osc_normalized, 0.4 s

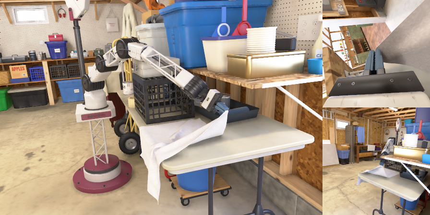R 583 -1252 924, 42 -79 -45, -39 30 -87, 2. Camera -3 -2274 1270, 25 93 -27, 96 -28 -6

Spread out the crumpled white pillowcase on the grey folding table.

[-0.001, 0.002, 0.016, 0.000, 0.000, 0.000, 0.19]
